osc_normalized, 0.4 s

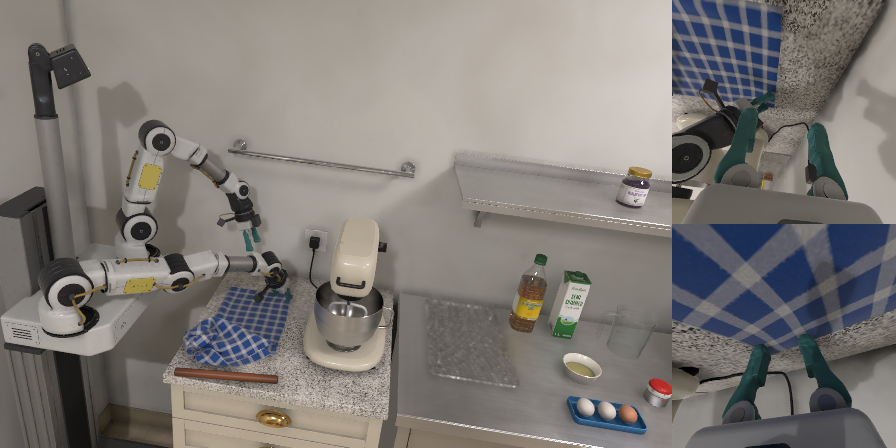R 491 335 19, 16 49 -86, -95 30 0, 32. L 371 379 176, 31 -3 -95, 9 100 0, 56. Camera 766 -1158 1005, -7 90 -42, 99 12 10

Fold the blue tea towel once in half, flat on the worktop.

[-0.016, 0.011, -0.001, 0.000, 0.000, 0.000, 0.38, 0.000, 0.000, 0.000, 0.000, 0.000, 0.000, -0.55]
